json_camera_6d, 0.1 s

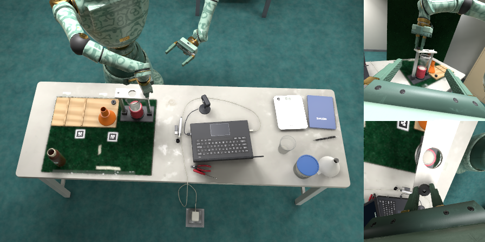R -186 -146 1774, -2 42 91, -41 -83 37, 27. L -34 -342 1865, -67 66 -33, -74 -61 28, 110. Base. Camera 1801, 0 -42 -91
{"right": {"position": [-0.186, -0.146, 1.774], "rotation": [-0.910, 0.369, -0.188, -0.414, -0.832, 0.371], "gripper": 0.027}, "left": {"position": [-0.034, -0.342, 1.865], "rotation": [0.018, -0.434, -0.901, -0.740, -0.611, 0.280], "gripper": 0.110}, "base": [0.000, 0.000, 0.000]}

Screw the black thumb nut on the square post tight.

{"right": {"position": [-0.186, -0.146, 1.776], "rotation": [-0.917, 0.351, -0.191, -0.398, -0.841, 0.366], "gripper": 0.040}, "left": {"position": [-0.035, -0.342, 1.865], "rotation": [0.017, -0.434, -0.901, -0.740, -0.611, 0.280], "gripper": 0.110}, "base": [0.000, 0.000, 0.000]}
